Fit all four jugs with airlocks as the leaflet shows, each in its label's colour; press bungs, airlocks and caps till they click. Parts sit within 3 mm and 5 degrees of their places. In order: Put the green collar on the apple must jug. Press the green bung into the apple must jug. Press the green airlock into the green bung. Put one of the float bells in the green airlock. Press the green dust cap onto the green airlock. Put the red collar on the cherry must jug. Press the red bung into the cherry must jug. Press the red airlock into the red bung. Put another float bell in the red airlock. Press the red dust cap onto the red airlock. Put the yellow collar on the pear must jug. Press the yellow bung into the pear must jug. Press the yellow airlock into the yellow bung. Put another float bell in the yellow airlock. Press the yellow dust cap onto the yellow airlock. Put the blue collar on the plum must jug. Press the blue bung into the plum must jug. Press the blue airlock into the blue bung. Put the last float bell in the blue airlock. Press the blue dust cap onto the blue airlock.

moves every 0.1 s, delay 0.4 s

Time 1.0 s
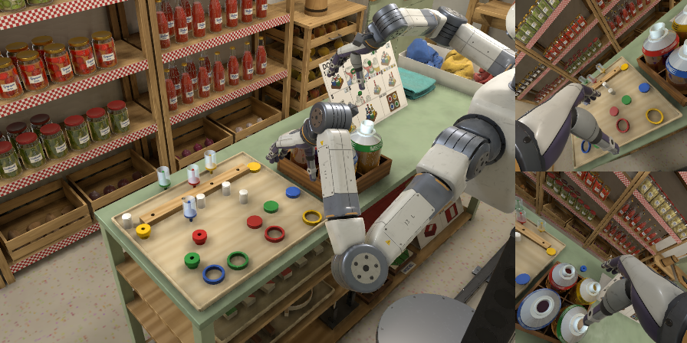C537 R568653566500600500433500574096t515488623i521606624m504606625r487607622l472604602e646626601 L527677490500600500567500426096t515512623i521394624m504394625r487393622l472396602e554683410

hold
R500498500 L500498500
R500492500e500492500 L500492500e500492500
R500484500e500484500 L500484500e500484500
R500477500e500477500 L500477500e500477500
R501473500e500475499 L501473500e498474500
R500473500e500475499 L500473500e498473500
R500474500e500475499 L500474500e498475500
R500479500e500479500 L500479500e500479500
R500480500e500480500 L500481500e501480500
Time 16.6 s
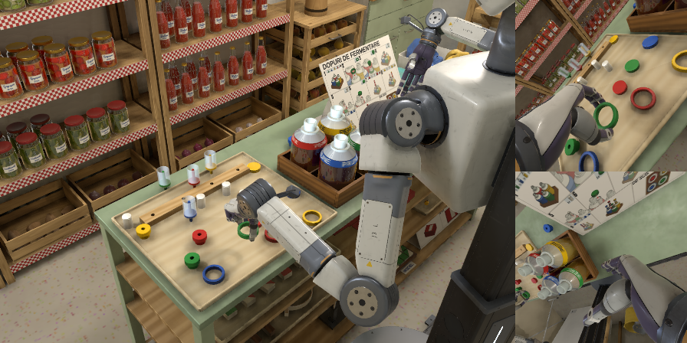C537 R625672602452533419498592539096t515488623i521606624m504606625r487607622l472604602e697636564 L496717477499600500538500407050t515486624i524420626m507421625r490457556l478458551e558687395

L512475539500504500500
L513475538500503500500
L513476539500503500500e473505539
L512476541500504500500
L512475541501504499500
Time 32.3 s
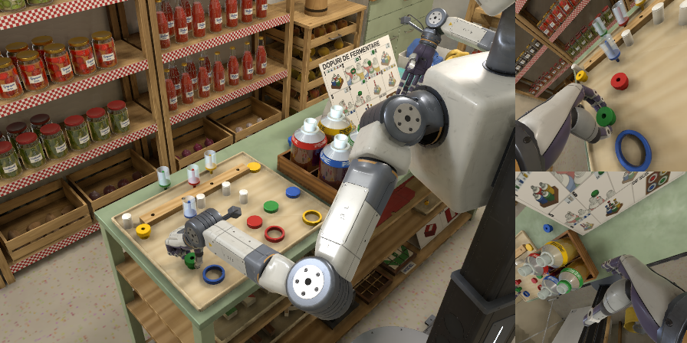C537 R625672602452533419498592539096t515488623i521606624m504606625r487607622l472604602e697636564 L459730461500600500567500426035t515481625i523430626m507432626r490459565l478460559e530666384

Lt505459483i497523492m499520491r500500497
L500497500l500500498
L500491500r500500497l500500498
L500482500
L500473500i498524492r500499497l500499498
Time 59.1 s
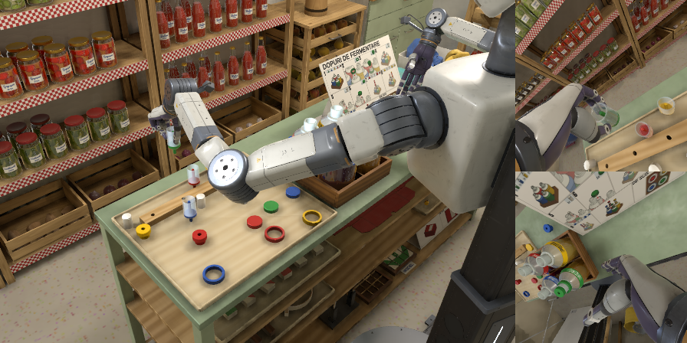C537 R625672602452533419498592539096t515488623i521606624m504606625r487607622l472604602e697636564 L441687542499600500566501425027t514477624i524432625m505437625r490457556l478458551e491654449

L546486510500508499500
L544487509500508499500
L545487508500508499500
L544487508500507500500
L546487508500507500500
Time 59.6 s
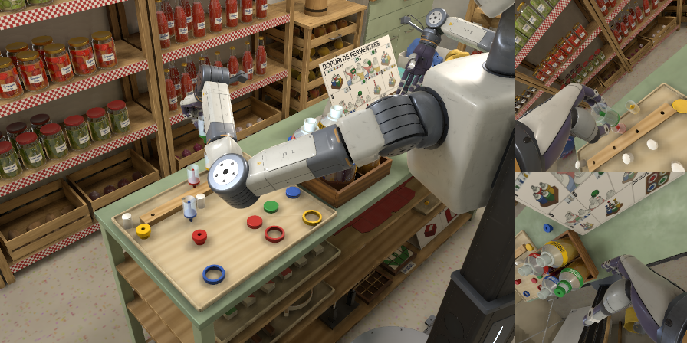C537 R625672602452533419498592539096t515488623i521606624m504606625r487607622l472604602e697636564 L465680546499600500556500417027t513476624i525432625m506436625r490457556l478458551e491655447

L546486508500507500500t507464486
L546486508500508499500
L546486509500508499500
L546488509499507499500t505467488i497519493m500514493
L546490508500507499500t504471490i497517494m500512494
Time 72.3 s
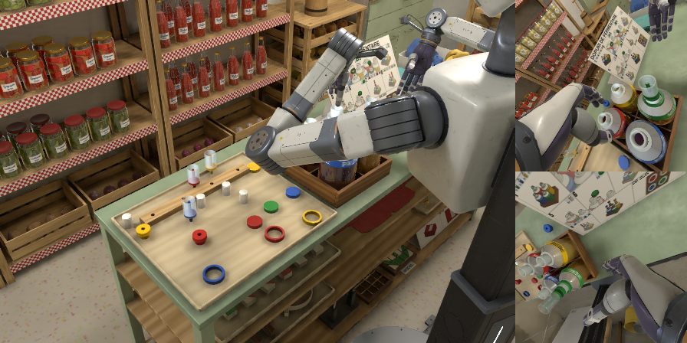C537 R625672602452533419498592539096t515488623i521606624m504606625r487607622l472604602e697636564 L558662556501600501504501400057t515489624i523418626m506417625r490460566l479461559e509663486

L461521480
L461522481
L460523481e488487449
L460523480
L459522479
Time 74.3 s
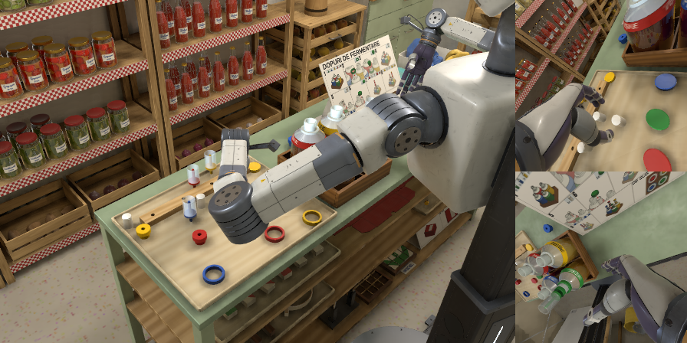C537 R625672602452533419499592539096t515488623i521606624m504606625r487607622l472604602e697636564 L491715526500600500504500400056t515489624i523418626m506417625r490460566l479461559e494654420

hold
hold
L500502501
L500506502
L500510502
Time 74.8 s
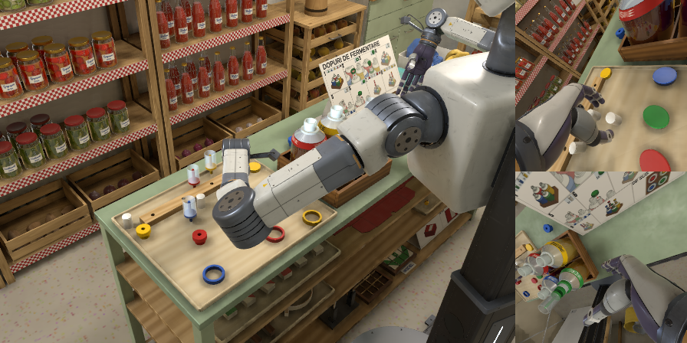C537 R625672602452533419498592539096t515488623i521606624m504606625r487607622l472604602e697636564 L491720525499600500504500400056t515489624i523418626m506417625r490460566l479461559e495657421

L500512501
L500511500
L501510500
L500508499
L500506499
hold
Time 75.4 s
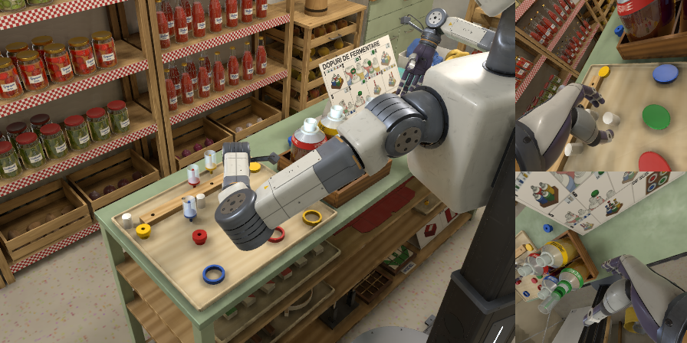C537 R625672602452533419498592539096t515488623i521606624m504606625r487607622l472604602e697636564 L491724526499600500504500400056t515489624i523418626m506417625r490460566l479461559e496659422

hold
hold
Lt500495500i500504500m500505500
hold
Lt500495500i500505500m500505500
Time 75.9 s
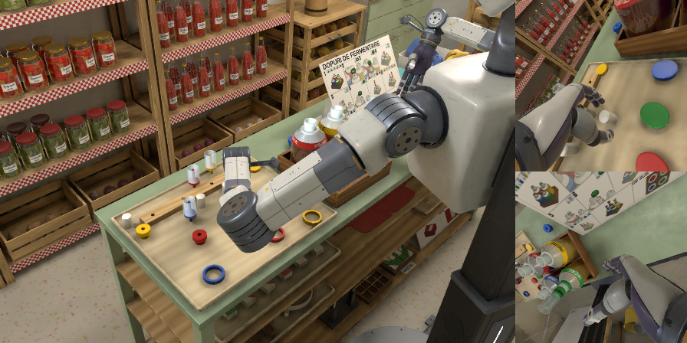C537 R625672602452533419498592539096t515488623i521606624m504606625r487607622l472604602e697636564 L492727526499600500504500400056t515489624i523418626m506417625r490460566l479461559e497661422

Lt500496500i500505500m500505500
Lt500496500i500506500m500505500
Lt500496500i500506500m500505500
Lt500496500i500506500m500505500
Lt500496500i500506500m500505500
Li500506500m500505500
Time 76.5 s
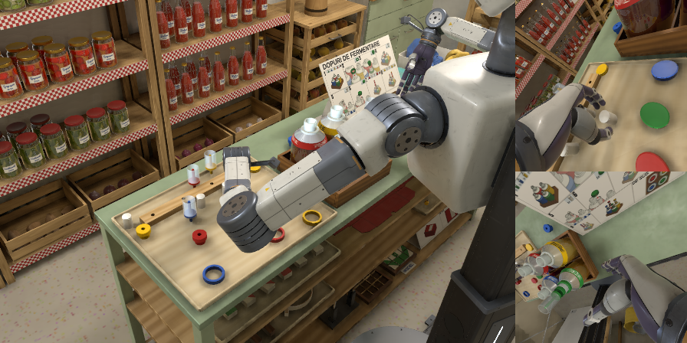C537 R625672602452533419498592539096t515488623i521606624m504606625r487607622l472604602e697636564 L492727526499600500504500400044t515483624i523424626m506424625r490460566l479461559e497661422

Lt500496500i500506500m500505500
Lt500496500i500506500m500505500
Lt500496500i500506500m500505500
Lt500496500i500506500m500505500
Lt500499500m500505500
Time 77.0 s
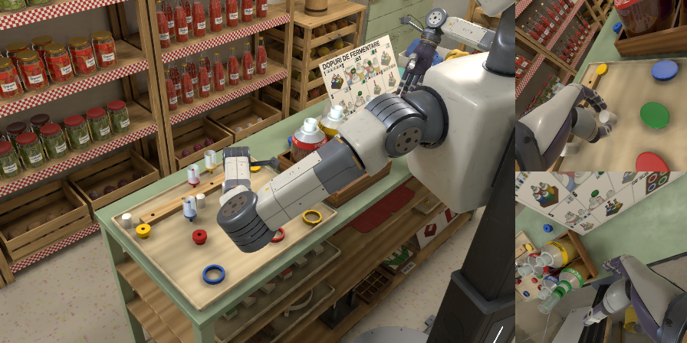C537 R625672602452533419498592539096t515488623i521606624m504606625r487607622l472604602e697636564 L492727526499600500504500400030t515478624i523433626m506432625r490460566l479461559e497661422

Lt500501500i500501499m500505500
Lm500505500
Lm500505500
Lm500505500
Lt500494499i500502500m500501499
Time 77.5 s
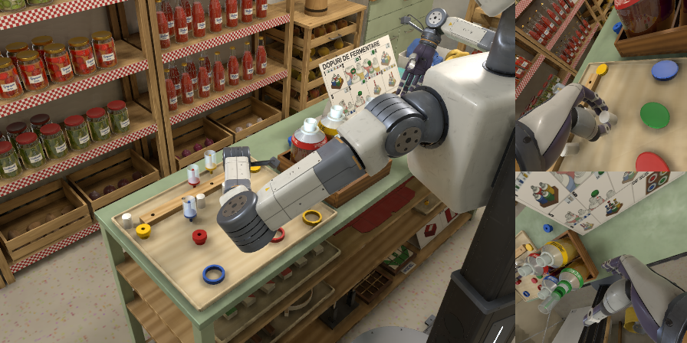C537 R625672602452533419498592539096t515488623i521606624m504606625r487607622l472604602e697636564 L492727526499600500504500400021t515475625i524439626m506439625r490460566l479461559e497661422

Lt500489498i500504499m500502498r500499498l500500498
Lt500488498r500500497
Li499505499m500504498l501500497
L500497500t501492499m500505498r500500497
L500490500r500500497l501499498
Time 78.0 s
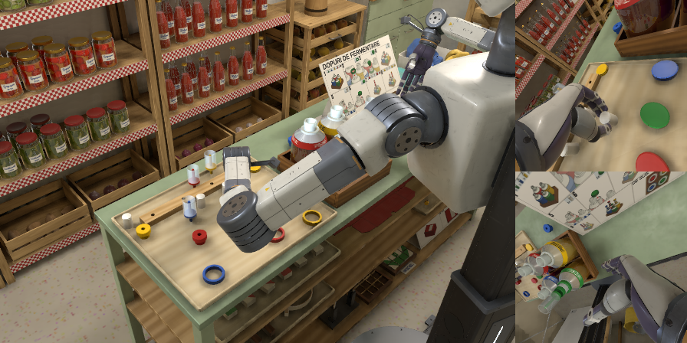C537 R625672602452533419498592539096t515488623i521606624m504606625r487607622l472604602e697636564 L492727526499600500504500400020t515476624i524440625m506443626r490460566l479461559e497661422

L499481500i499505498l500500498
L499472500t501491498r500500497l500500498
L500464501
L500456501r500499497l500499498
L504453502
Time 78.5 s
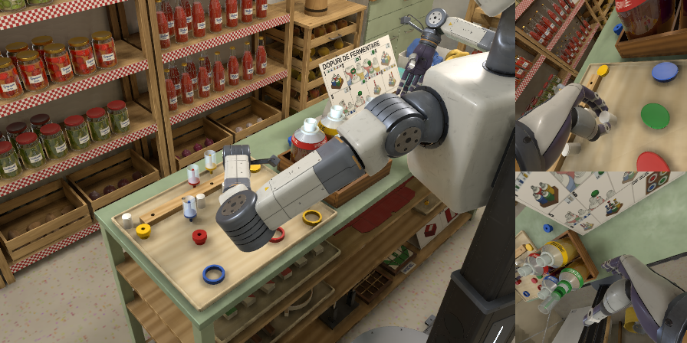C537 R625672602452533419498592539096t515488623i521606624m504606625r487607622l472604602e697636564 L492725526499600500504500400018t515475625i524440626m506443625r490460561l479460555e497660422

L508454504
L516459509r500499499l500499499
L524464515
L530468519
L533468521r499499499
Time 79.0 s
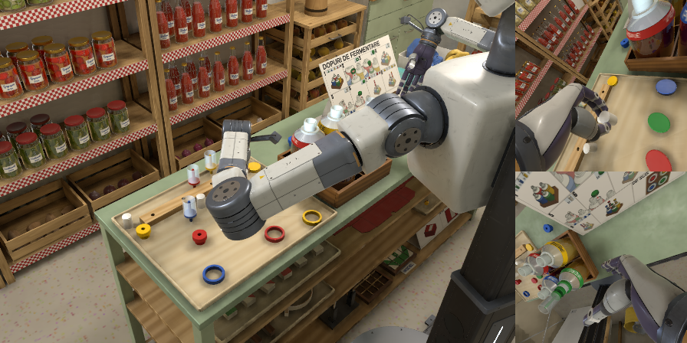C537 R625672602452533419498592539096t515488623i521606624m504606625r487607622l472604602e697636564 L492705526499600500504500400018t515474625i524440625m506443625r490459558l479460553e492650420

L534468520
L535469520
L536469520
L536469520
L535469519499501499500
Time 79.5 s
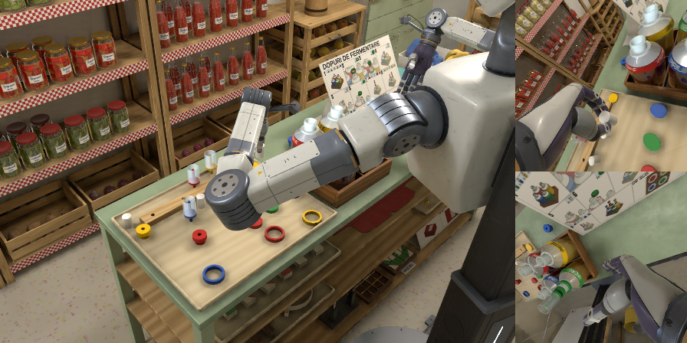C537 R625672602452533419498592539096t515488623i521606624m504606625r487607622l472604602e697636564 L506687534499600500504500400018t515474625i524440625m506443625r490458557l478459552e491652428

L534468520t501489497r500499499l500499499
L535468520t501490498
L537471519t501491498m500504499
L541475518
L543482516m500504498
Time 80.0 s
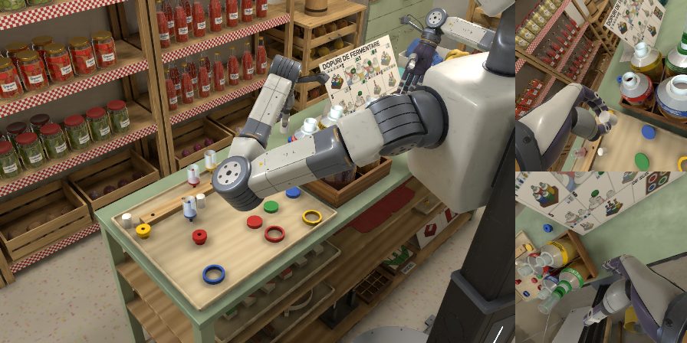C537 R625672602452534419498592539096t515488623i521606624m504606625r487607622l472604602e697636564 L524671544500600500503500400018t515474625i524440625m506443625r490458557l478459552e493658449

L544486514
L545488513
L547488514500500499500e515485541
L548489514e510473538
L549489514e511468537
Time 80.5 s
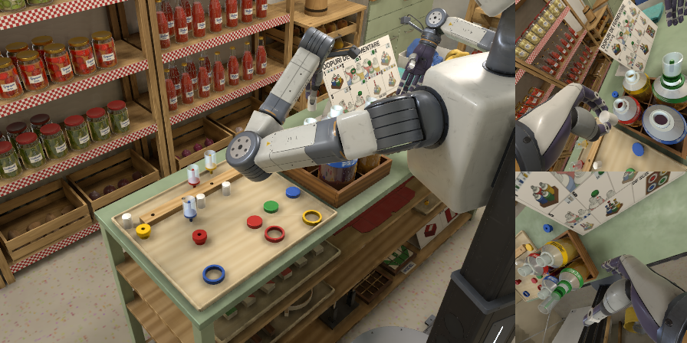C537 R625672602452533419498592539096t515488623i521606624m504606625r487607622l472604602e697636564 L544659552500600500503500400018t515474624i524440625m507443625r490457556l478458551e499658474

L550489512e516470537
L549493512e518471535
L546498514499500499500
L539504515
L529510512
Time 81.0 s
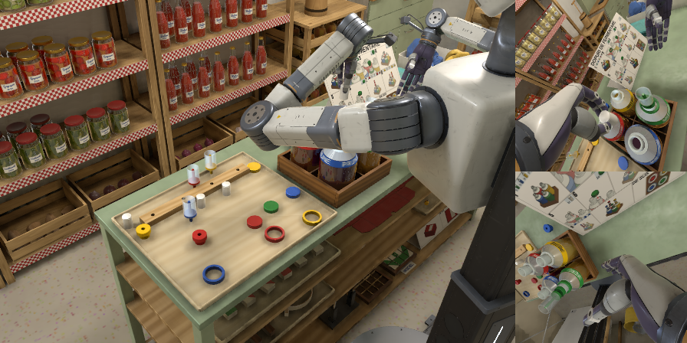C537 R625672602452533419498592539096t515488623i521606624m504606625r487607622l472604602e697636564 L568653559500600499503499400018t515474624i524440625m507443625r490457556l478458551e507649494

L517514507
L509514504e504504501
L504510501
L501505501
L500502500
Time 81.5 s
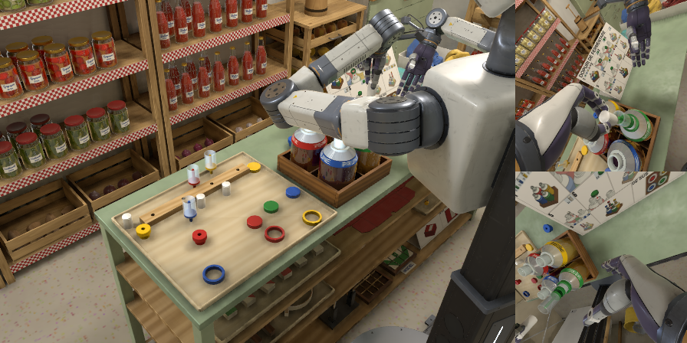C537 R625672602452533419498592539096t515488623i521606624m504606625r487607622l472604602e697636564 L588654564501600498503498400018t515474624i524440625m507443625r490457556l478458551e519642509

hold
hold
hold
L500500500501500500500
L499500501503500501500
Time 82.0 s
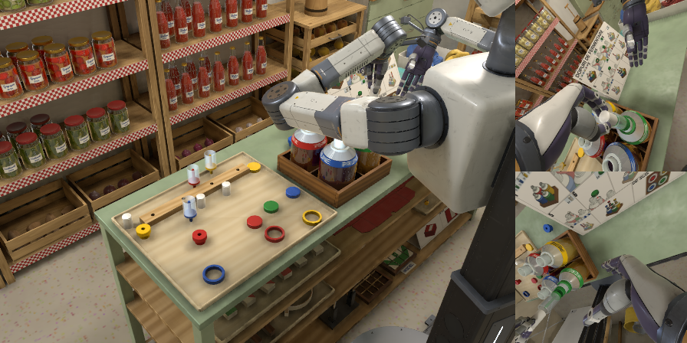C537 R625672602452533419498592539096t515488623i521606624m504606625r487607622l472604602e697636564 L589658565501600498503498400018t515474624i524440625m507443625r490457556l478458551e520644509

L498501501503500501500
L498501501502500501500
L498502501
L499503501501500500500
L500504501
L500504500
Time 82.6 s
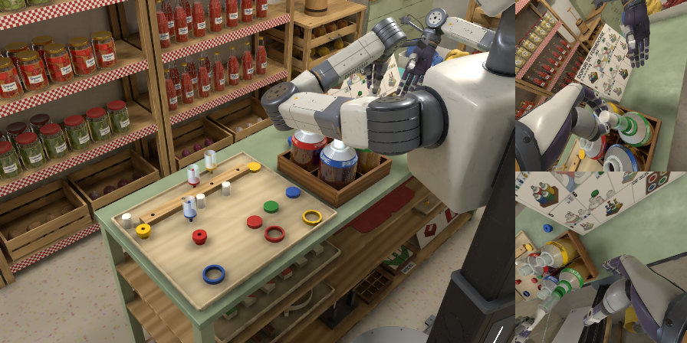C537 R625672602452533419498592539096t515488623i521606624m504606625r487607622l472604602e697636564 L589658565500600502503501400018t515474624i524440625m507443625r490457556l478458551e520644509

L499505500
L499506500
L500506500
L500505500
L500505500
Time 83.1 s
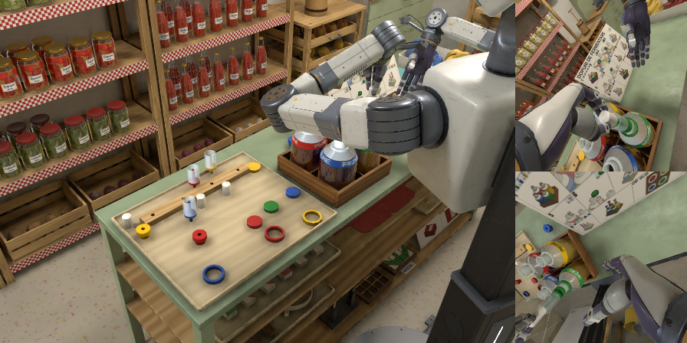C537 R625672602452533419498592539096t515488623i521606624m504606625r487607622l472604602e697636564 L589660566500600503503503400018t515474624i524440625m507443625r490457556l478458551e519645508

L500505501
L500505501
L499505500
L499505500
L500504499
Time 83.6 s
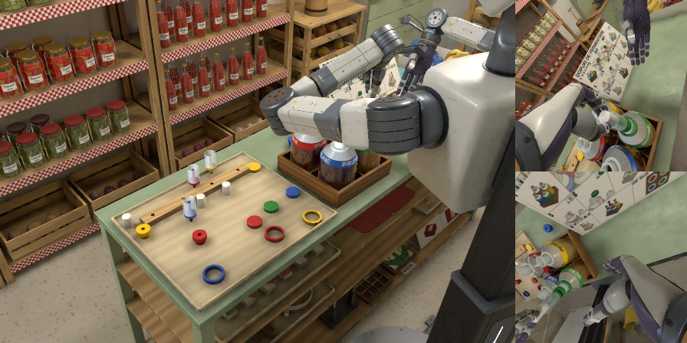C537 R625672602452533419498592539096t515488623i521606624m504606625r487607622l472604602e697636564 L588663566500600503503502400018t515474624i524440625m507443625r490457556l478458551e519646507

hold
hold
hold
hold
L500500500
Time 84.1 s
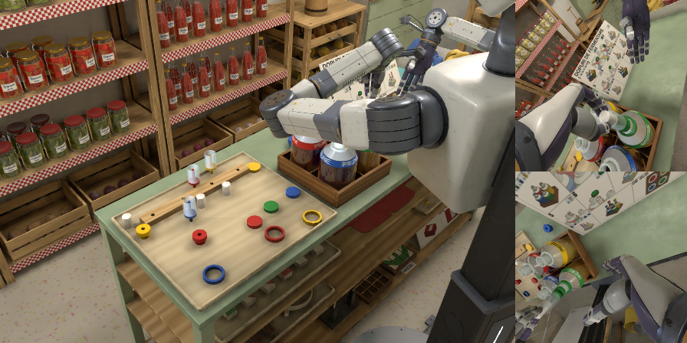C537 R625672602452533419498592539096t515488623i521606624m504606625r487607622l472604602e697636564 L588665566500600503503503400018t515474624i524440625m507443625r490457556l478458551e519648506

L500501500
L501501500
L501501499
L501501499
L501502499
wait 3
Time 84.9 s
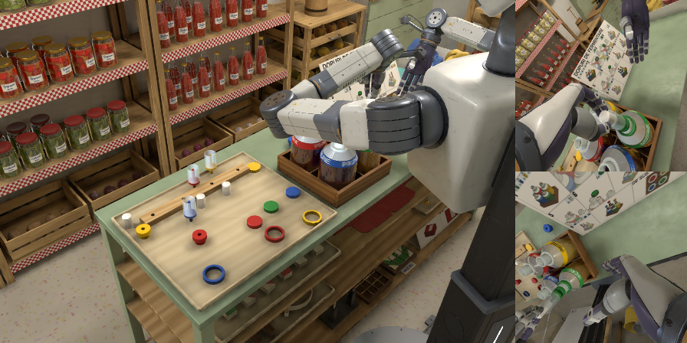C537 R625672602452533419498592539096t515488623i521606624m504606625r487607622l472604602e697636564 L589665566500600503503503400018t515474624i524440625m507443625r490457556l478458551e519648506

hold
Lt501496499i500502499m500502499
Lt499500500i500501500m500501500
Lt500502500i500498500m500498500
Lt500504500i500496500m500495500
Lt500509500i500487500m500484500r500501502l500501501
Lt500520500i500476500m500476500r500500504l501502505
Lt500515500m500477500r500501504l500502503
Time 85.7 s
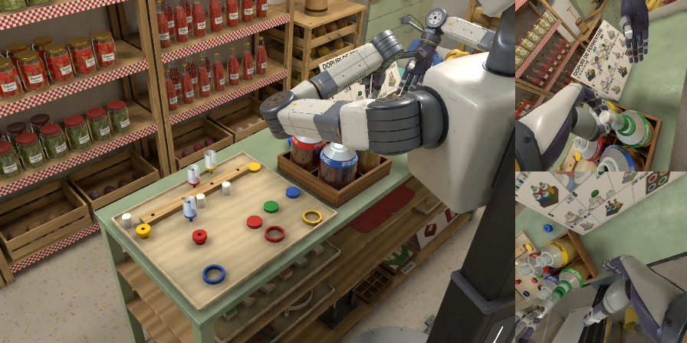C537 R625672602452533419498592539096t515488623i521606624m504606625r487607622l472604602e697636564 L589666565500600503503503400019t515475624i524440625m507443625r490457556l478458551e519648506

Lt500509500r500502507l501502505
Lt500501500l500500503
hold
Lr500500502l500500502
hold
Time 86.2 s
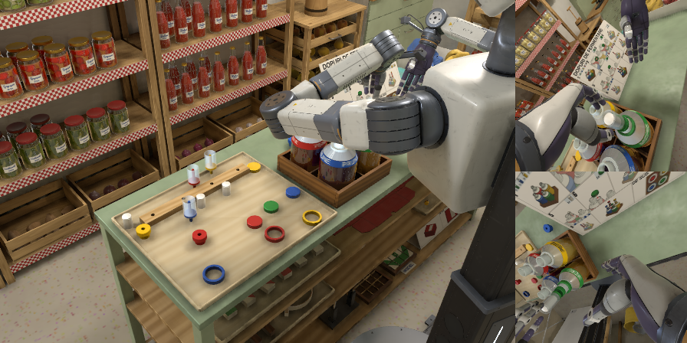C537 R625672602452533419498592539096t515488623i521606624m504606625r487607622l472604602e697636564 L589666565500600503503503400057t515491625i524419626m507420626r490458560l478460554e519648506

Lr500500501
Ll501500501
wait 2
L499494500
L498488500l500501501
L496483499
L491483497
L478486492
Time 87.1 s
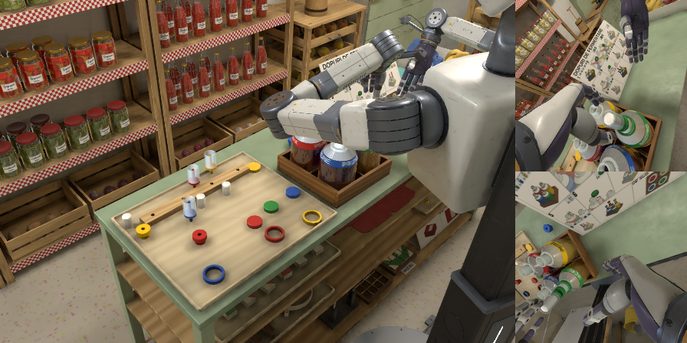C537 R625672602452533419498592539096t515488623i521606624m504606625r487607622l472604602e697636564 L589666565500600503503503400063t515493625i524415625m507414625r490460566l479460559e519648506

L465493488499500500500
L456501485
L453505484
L452506484499500501500e467499459
L452506483
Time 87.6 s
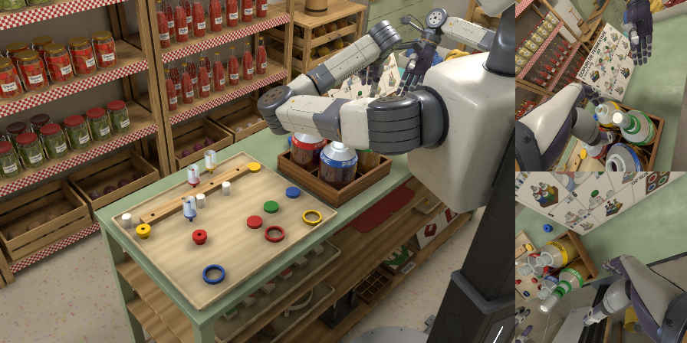C537 R625672602452533419498592539096t515488623i521606624m504606625r487607622l472604602e697636564 L585658564500600503503503400063t515493625i524414625m507414625r490460566l479461560e516645505

L454506484
L456509483499500500500
L460514480
L463521477
L467525476
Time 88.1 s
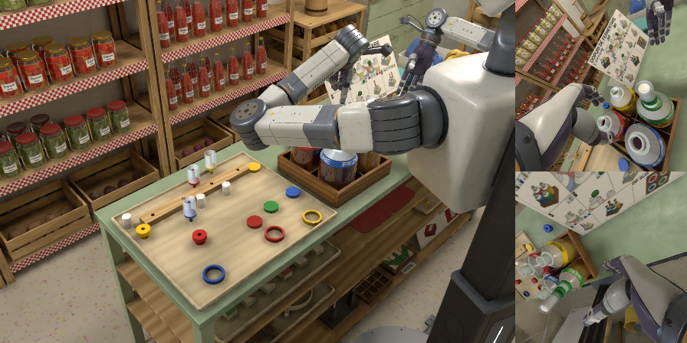C537 R625672602452533419498592539096t515488623i521606624m504606625r487607622l472604602e697636564 L561660557499600501503501400063t515493625i524414625m507414625r490460566l479461560e500645487

L468527476
L468528475
L467529474
L467529473
L468529474
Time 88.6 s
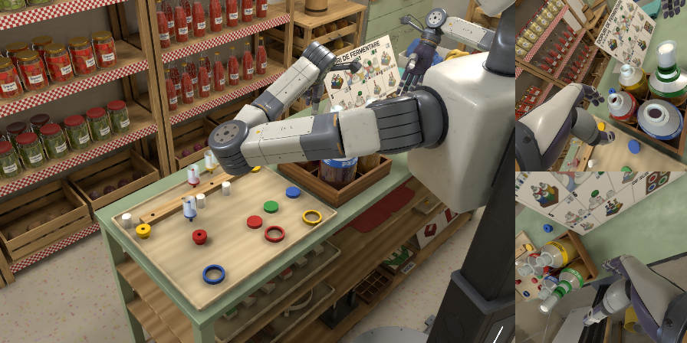C537 R625672602452533419498592539096t515488623i521606624m504606625r487607622l472604602e697636564 L541668547500600500503500400063t515493625i524414625m507414625r490460566l479461560e489645462

L470529475
L473530476
L477534477
L482539477
L489543479
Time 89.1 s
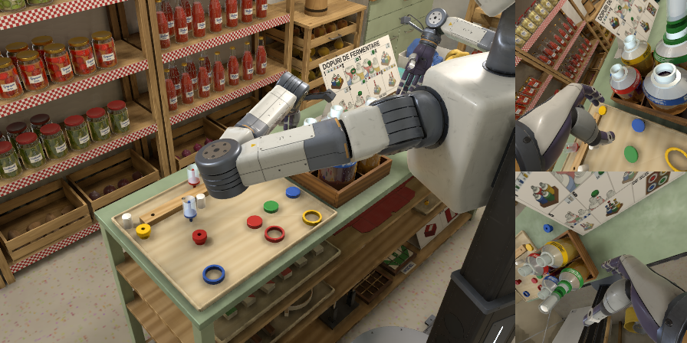C537 R625672602452533419498592539096t515488623i521606624m504606625r487607622l472604602e697636564 L524683534499600500503500400063t515493625i524414625m507414625r490460566l479461560e485639436

L494545481
L498548484
L499547488
L499542494
L500535498e502516507
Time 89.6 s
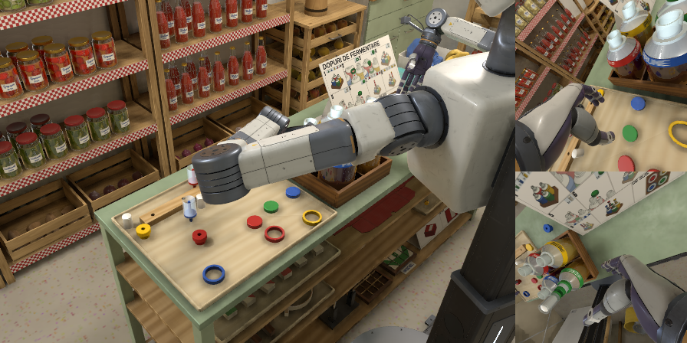C537 R625672602452533419498592539096t515488623i521606624m504606625r487607622l472604602e697636564 L514701523500600500503500400063t515493625i524414625m507414625r490460566l479461560e486632423

L500526501
L499518501
L500510500
hold
hold
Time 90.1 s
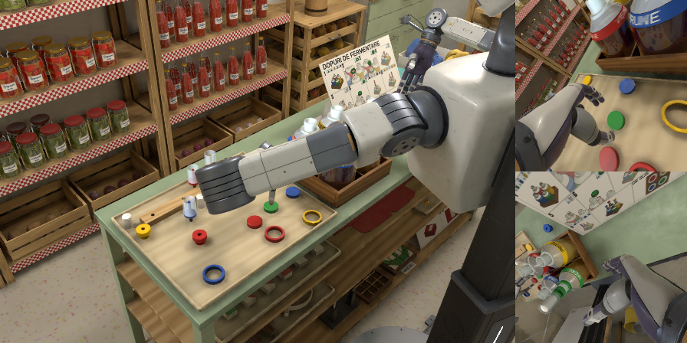C537 R625672602452534419498592539096t515488623i521606624m504606625r487607622l472604602e697636564 L513723518500600500503500400063t515493625i524414625m507414625r490460566l479461560e487638423

hold
hold
L499503501
L499506501
L499509501
L499510500
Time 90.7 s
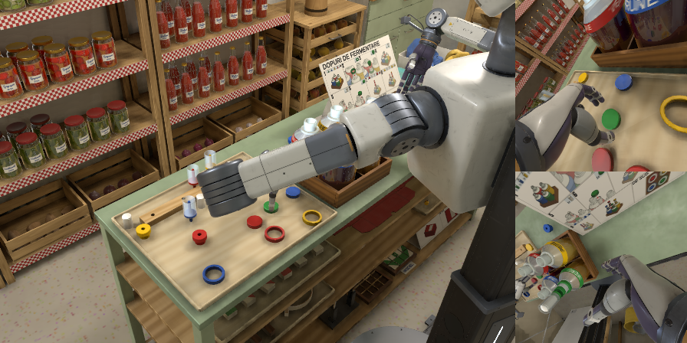C537 R625672602452533419498592539096t515488623i521606624m504606625r487607622l472604602e697636564 L513728518499600500503500400063t515493625i524414625m507414625r490460566l479461560e488641424

L500510500
L500510500
L500508500
L500505500
L500502500
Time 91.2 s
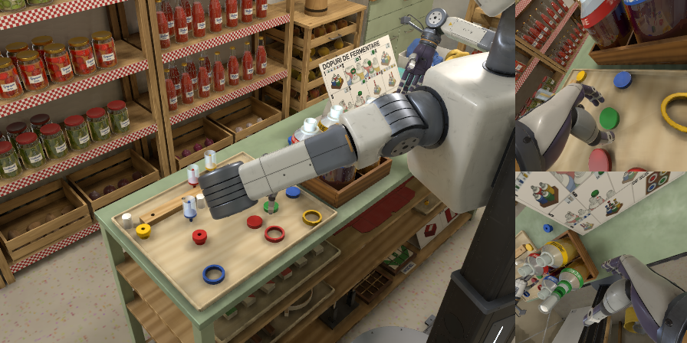C537 R625672602452533419498592539096t515488623i521606624m504606625r487607622l472604602e697636564 L512731518500600500503500400063t515493625i524414625m507414625r490460566l479461560e488643425

hold
hold
Lt500496500i500506500m500505500
hold
Lm500505500
Lt500497500i500505500m500505500
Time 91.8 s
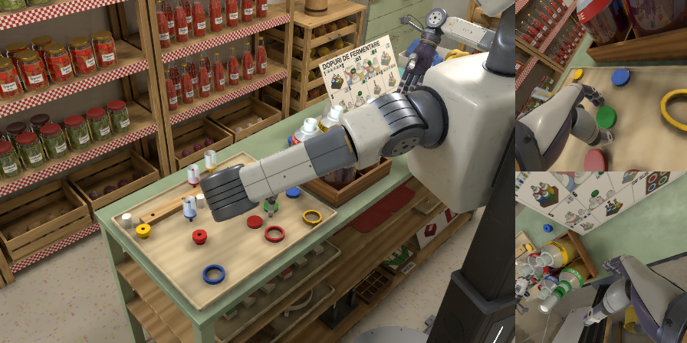C537 R625672602452533419498592539096t515488623i521606624m504606625r487607622l472604602e697636564 L512734518500600500503500400063t515493625i524414625m507414625r490460566l479461560e489645426

Lt500497500i500505500m500505500
Lt500496500i500505500m500505500
Lt500496500i500505500m500505500
Lt500496500i500505500m500505500
Lt500495500i500505500m500505500
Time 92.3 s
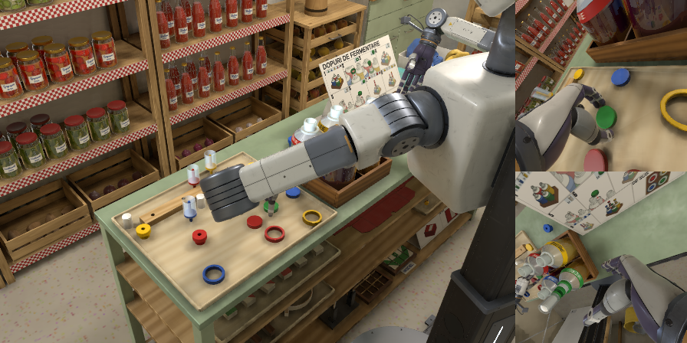C537 R625672602452533419498592539096t515488623i521606624m504606625r487607622l472604602e697636564 L512734518499600500503500400052t515488625i524422625m507421625r490460566l479461560e489645426

Lt500500499i500499500m500505500
Lm500505500
Lt500492499i499504499m500503499l500500499
Lt502476496i499512498m499508497r500500498l500499498
Lt503463490i498518496m499514494r500500497l501500497
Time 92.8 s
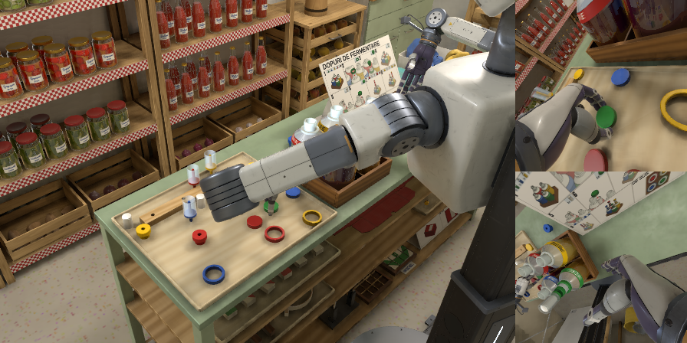C537 R625672602452533419498592539096t515488623i521606624m504606625r487607622l472604602e697636564 L512734518499600500503500400042t515485625i524427626m507428625r490460566l479461560e489645426

Lm499515494l501500497
Li498518495m500515494r500500497l501499497
Li498519495m500516494r500500497l501500497
Li497520495l500500498
L500497500499500500500t503466490r500500497l500500498
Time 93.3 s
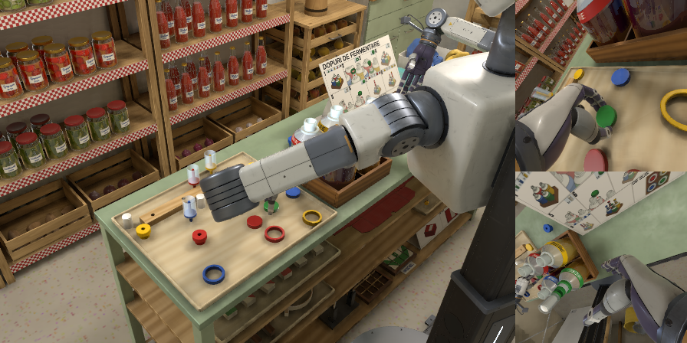C537 R625672602452533419498592539096t515488623i521606624m504606625r487607622l472604602e697636564 L512734518499600500503500400038t515481624i524428625m506430625r490460564l479461558e489645426

L500491501t503465489l500500498
L500482501i498521494m499517493r500499497l500499498
L500474502t504464488i498521494l500499498
L499465502t504463488r500499498
L498458503
